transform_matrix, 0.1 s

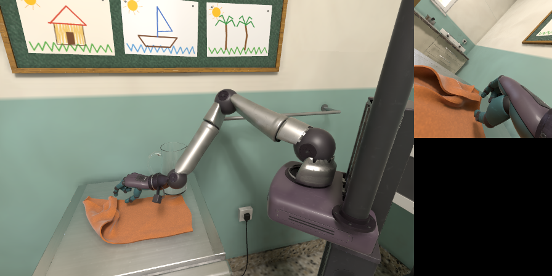R 672 252 55, 59 22 -78, 68 39 62, 19, tips 15 23 124, 15 71 125, 6 43 74, -10 40 66, -22 39 60. Camera 35 695 576, 47 -81 -36, -86 -51 1
matrix: -0.436 0.680 0.589 0.672 0.896 0.388 0.215 0.252 -0.082 0.622 -0.779 0.055; gripper: 0.019; thumb: 0.015 0.023 0.124; index: 0.015 0.071 0.125; middle: 0.006 0.043 0.074; ring: -0.010 0.040 0.066; little: -0.022 0.039 0.060

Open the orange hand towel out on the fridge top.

matrix: -0.431 0.637 0.639 0.682 0.900 0.361 0.247 0.266 -0.073 0.681 -0.729 0.048; middle: 0.006 0.044 0.074; little: -0.021 0.039 0.060
